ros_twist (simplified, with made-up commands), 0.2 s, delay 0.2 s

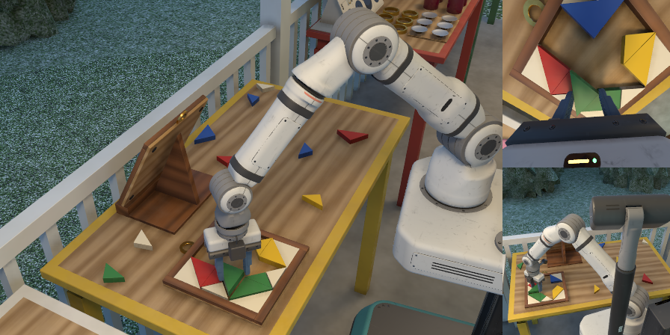R 482 367 50, 0 0 -100, -79 -61 0, 48. Base. Camera 142 1140 960, 29 -75 -60, -94 -35 -1

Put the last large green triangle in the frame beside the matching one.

twist: {linear: {x: 0.001, y: 0.001, z: -0.021}, angular: {x: 0.00, y: 0.00, z: 0.00}}
gripper: {position: 0.044}
cmd_vel: {linear: {x: 0.000, y: 0.000}, angular: {z: 0.00}}
